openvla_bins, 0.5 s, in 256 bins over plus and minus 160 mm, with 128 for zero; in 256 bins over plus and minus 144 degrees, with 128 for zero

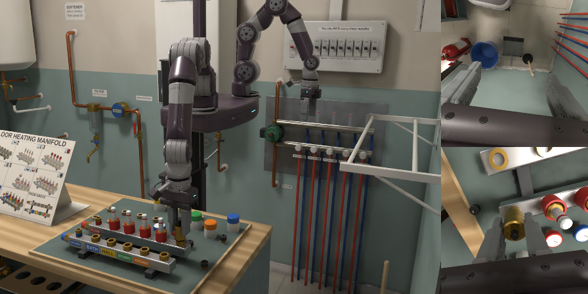R -113 227 1132, -1 96 28, -88 -14 45, 31. L 376 -136 1741, -1 96 28, 50 -24 83, 94. Base. Camera 1505, 0 -96 -28

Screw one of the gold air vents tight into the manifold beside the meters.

128 128 128 128 176 142 1 128 128 128 128 128 128 255 128 128 128
